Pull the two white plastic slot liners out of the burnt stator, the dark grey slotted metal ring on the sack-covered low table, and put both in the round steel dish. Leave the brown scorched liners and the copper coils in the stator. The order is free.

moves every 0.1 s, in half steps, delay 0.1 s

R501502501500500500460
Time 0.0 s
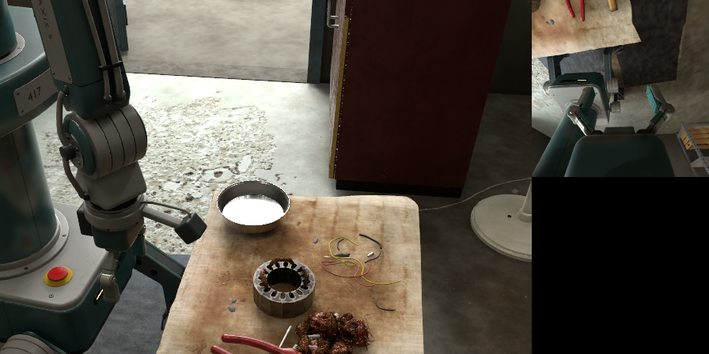C536 R456639385500600500477500403070

R512510511500500500460
R528524528500498500460
R545536543499496501466
R557542554499496501500
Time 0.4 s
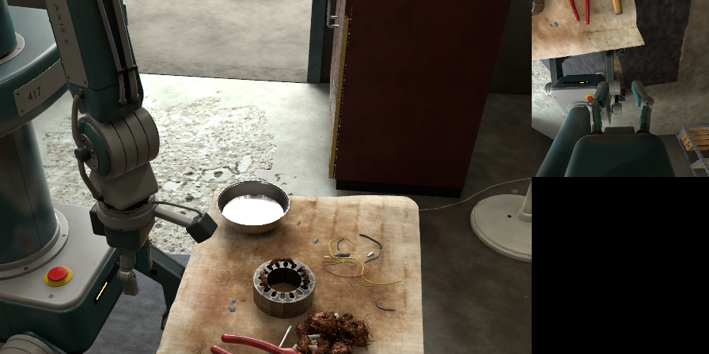C536 R462643391500600500478500402021

R564546560500496500500
R566550564500494500500
R566552564
R567554563501496499500
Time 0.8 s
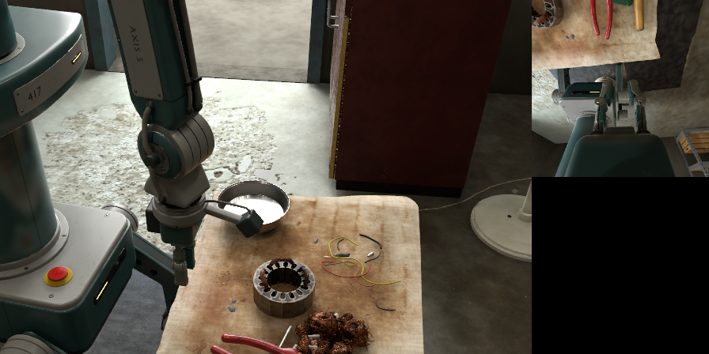C536 R474652403499600500482500402022

R570554566501494499500
R570552566500494500500
R569552564500496500500
R566556562500496500500
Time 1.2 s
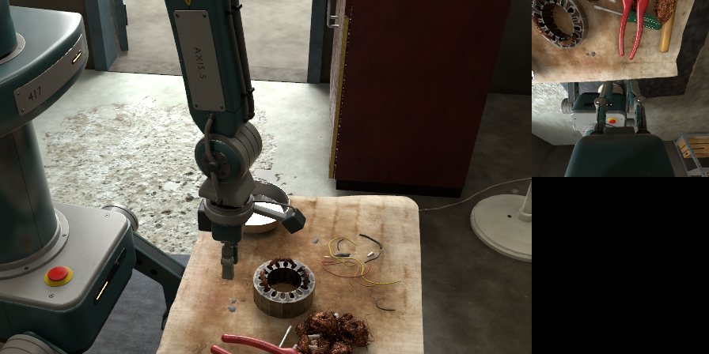C536 R490664419499600500485500401022

R561556558500496500500
R558556552501496499500
R551554545501496499500
R542552537500496500500
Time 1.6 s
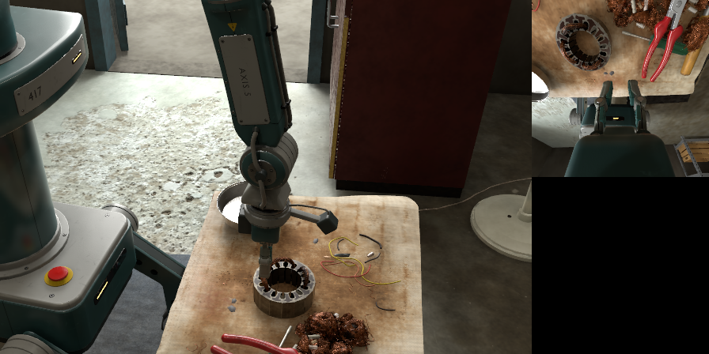C536 R501675429500600500488500401022

R531548528499496499500
R521544519
R512536511
R506526505
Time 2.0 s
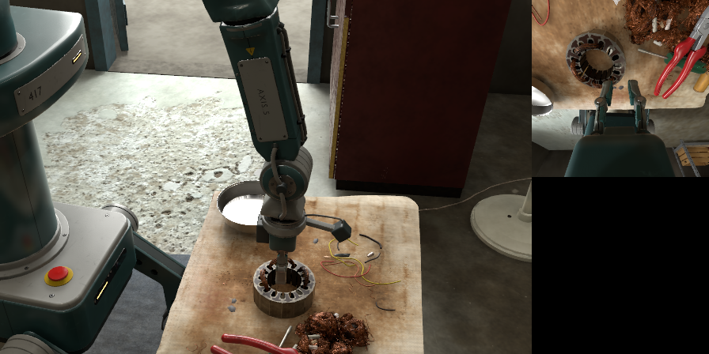C536 R507684435500600500490499400022

R503516503
R503510503
hold
hold
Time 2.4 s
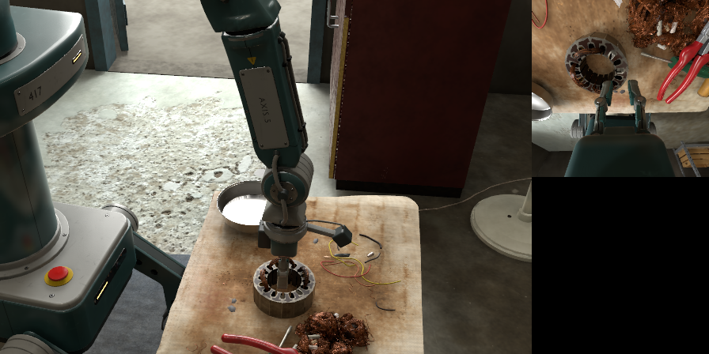C536 R507687435500600500490500400022

R500504500
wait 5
R503506503
hold
hold
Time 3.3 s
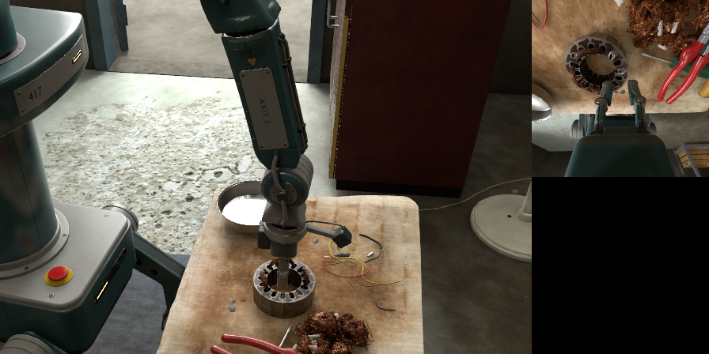C536 R507688435500600500490500400022

R503506500
R503518500501498501500
R504532501
R504538501
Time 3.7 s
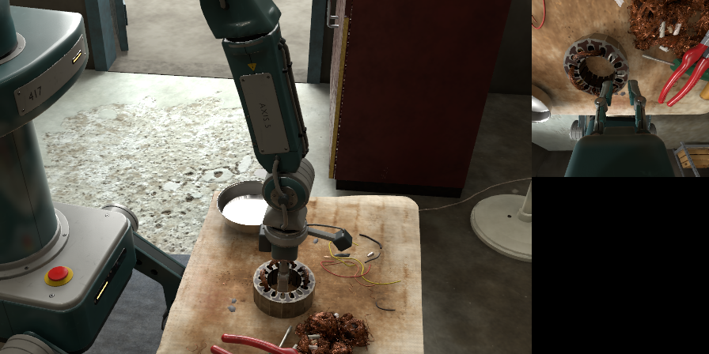C536 R508691435499600500491500400022

R503536503
R503526503
R501516501
hold
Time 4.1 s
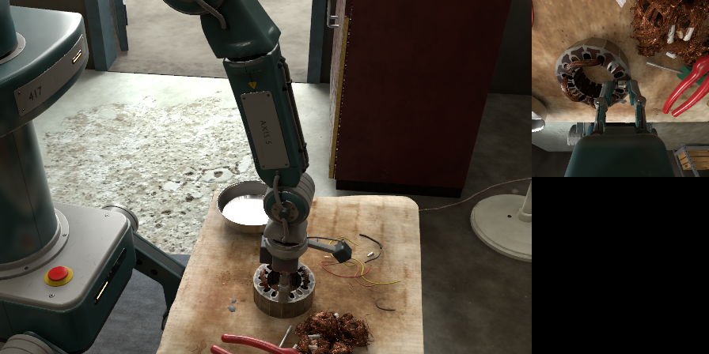C536 R508696436500600500491500400022

R500506500
R503504500499500501485
hold
R501502501500500500500
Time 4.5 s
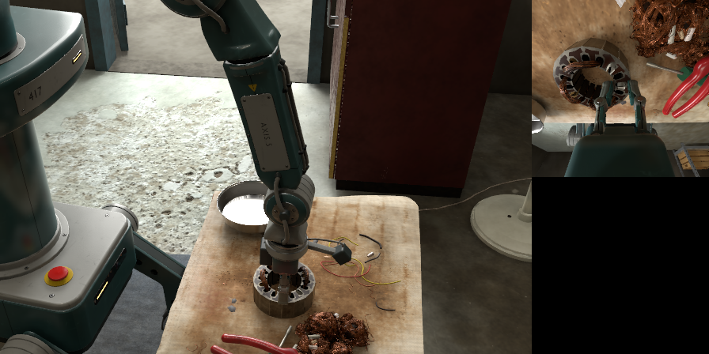C536 R508697436499600500491500400018

hold
hold
hold
R501488501500500500496
R503472500
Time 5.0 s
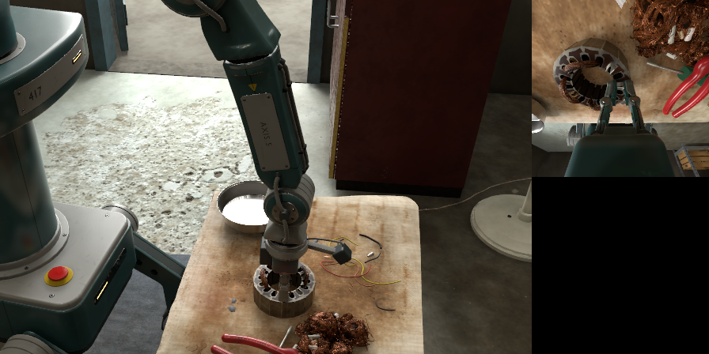C536 R508696436499600500491500400010

R503454500
R502440504500498503500
R499432526499494507500
R493436550499488513500
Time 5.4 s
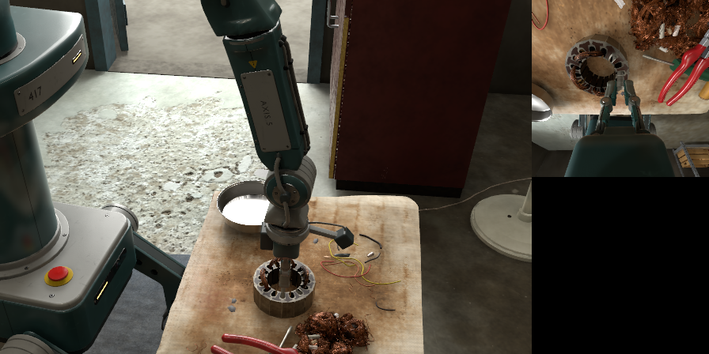C536 R508686436499600500491500400009

R484458575498484517500
R480484592498484517500
R477500600498484517500
R479506602498482517500
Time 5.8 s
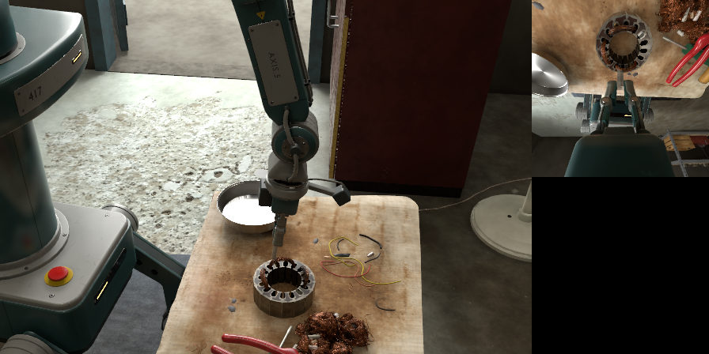C536 R505676451489599498502498400009

R479508599498482517500
R478508596498484517500
R478506596500484518500
R477504598500484518500
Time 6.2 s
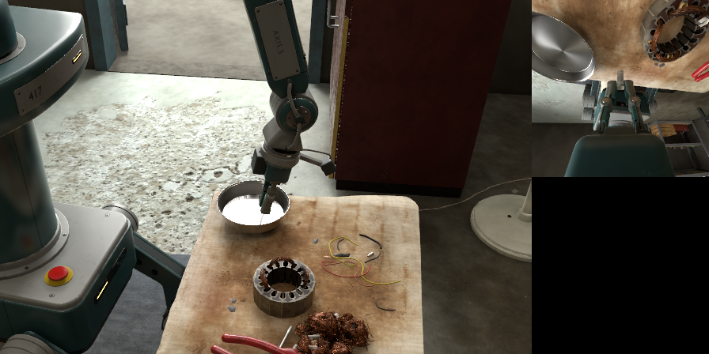C536 R499677472477597493515497401009

R479504599499484516500
R480508595499484516500
R483518582499486516500
R488526564499488513500
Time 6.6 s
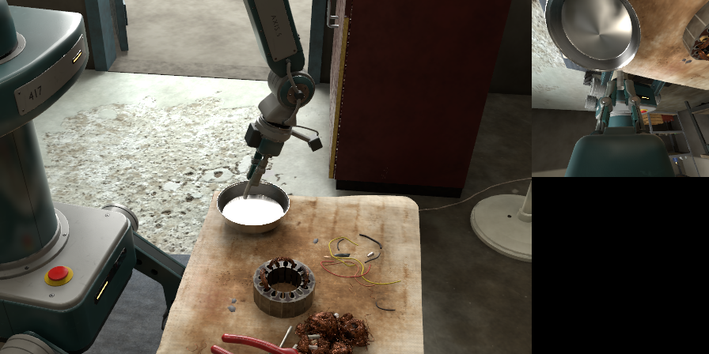C536 R494677493466593489528499404009

R492530539
R497530516500498503500
R499520504
hold
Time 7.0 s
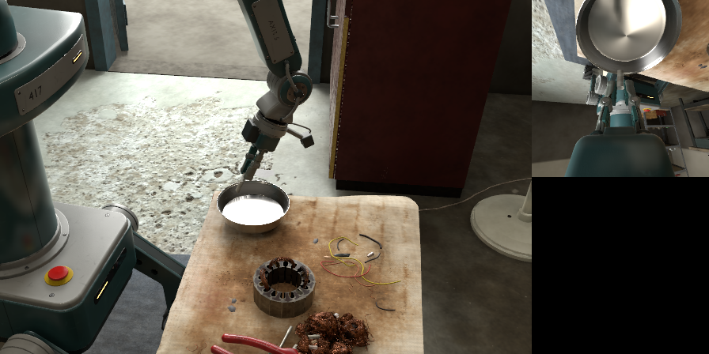C536 R491682503461591486534500406009

hold
hold
R504522501
R503542503
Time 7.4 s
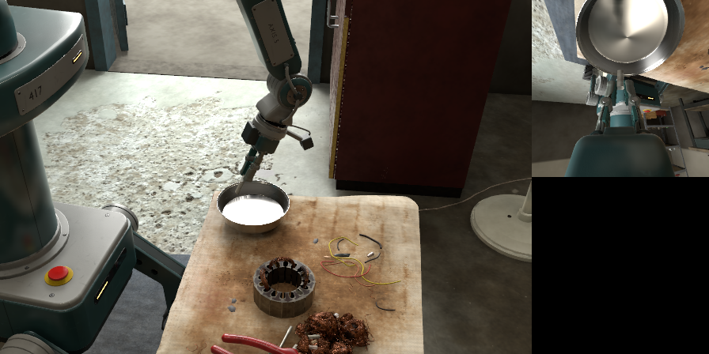C536 R491683503461591486534500406009

R500548503
R501544501
R500534500
R500522500501500499514
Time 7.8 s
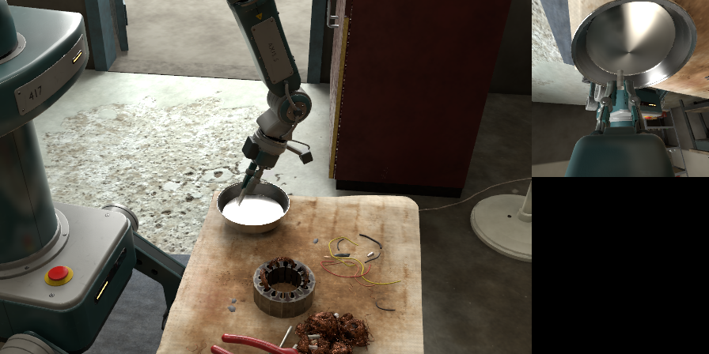C536 R491693503461591486534500406009

R501512501501500499512
hold
hold
hold
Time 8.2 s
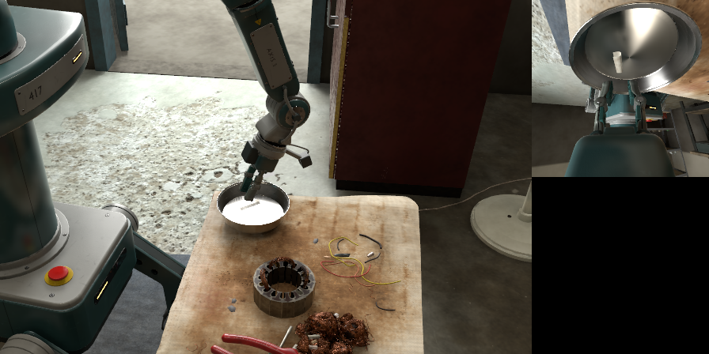C536 R491694503462591487534500406022

hold
R504478493501498499500
R509452481501494496500
R519448455504492493500
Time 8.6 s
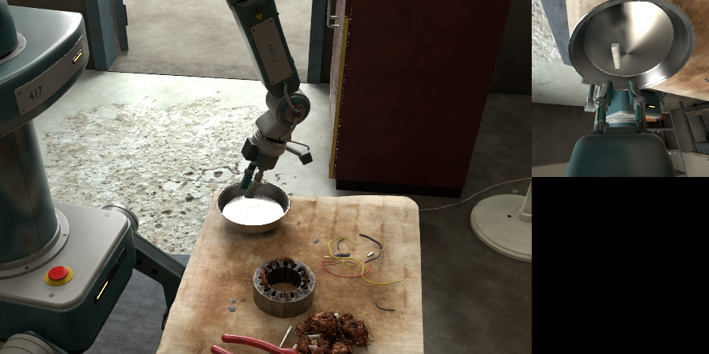C536 R492690502463592487535501406022

R526460429507488490500
R533480412508486485500
R537494407508486485500
R536502406508486485500
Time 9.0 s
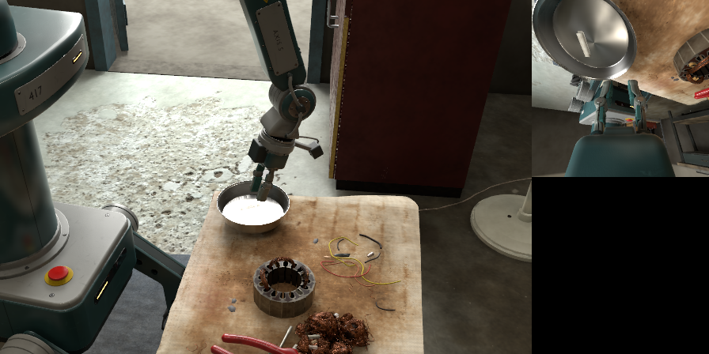C536 R498683486473596489543502410022

R536504403508486485500
R536504400508486485500
R536504403508486485500
R535502407506486484500
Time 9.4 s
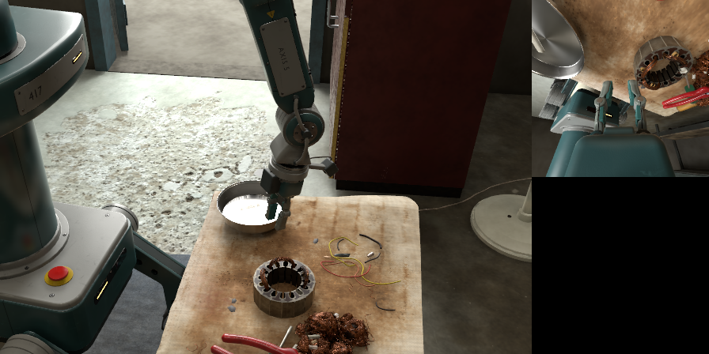C536 R506683464484599494553503415022

R532502413506486484500
R528506423506488487500
R525510436505490491500
R520516448504492493500
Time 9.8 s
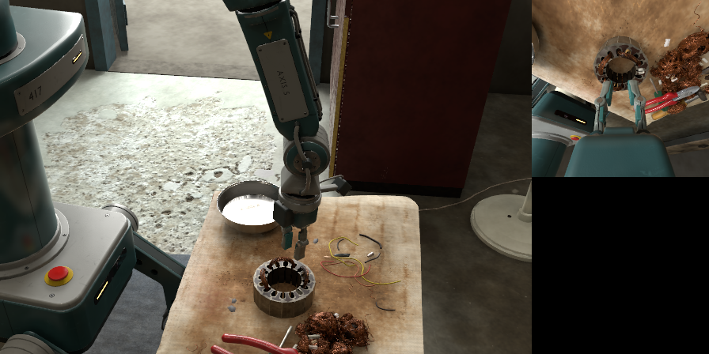C536 R512683446495600498561502421022

R516520458504494493500
R510522474
R504520490
R503514497
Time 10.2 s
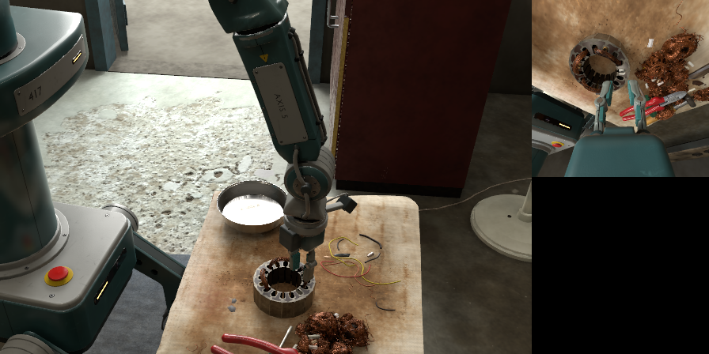C536 R515687438499600501564501423022

R501510499
hold
hold
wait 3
R500518500499500499500
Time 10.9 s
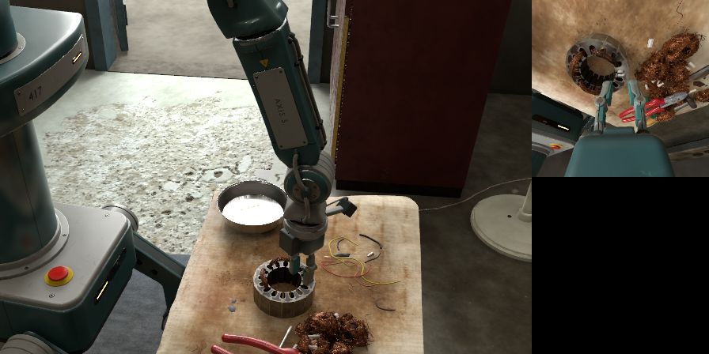C536 R515688438499600500564501423022

R499534499
R497538500
R500534500
R503526500
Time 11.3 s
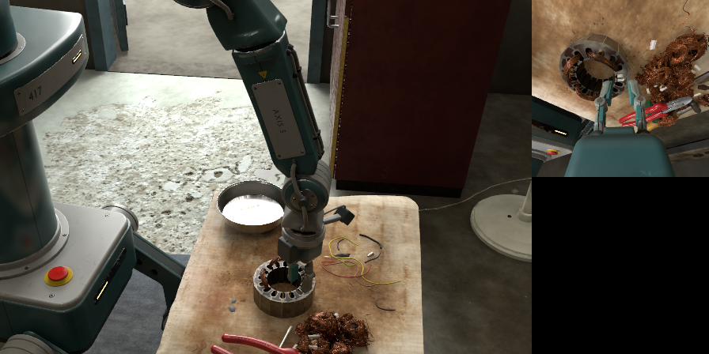C536 R515693438500600500564500423022

R501518501
hold
hold
R503504500499500499485
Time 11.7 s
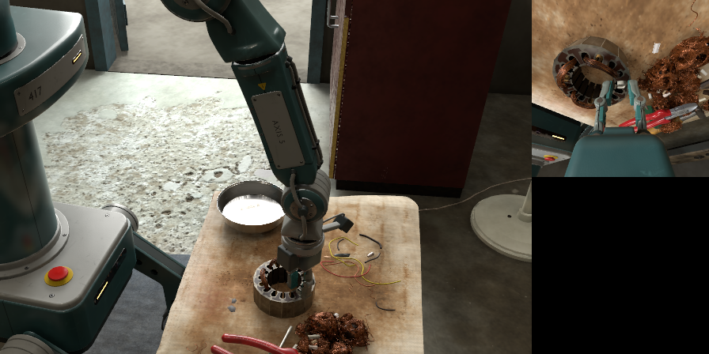C536 R515696438500600500564500423022

hold
hold
hold
hold
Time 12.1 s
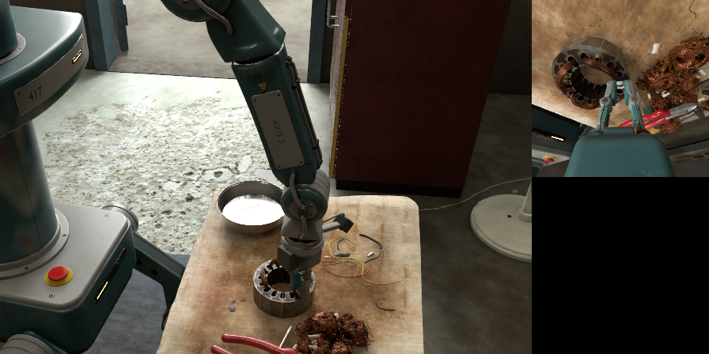C536 R515696438500600499564499423010

hold
R500502500499500501496
hold
hold
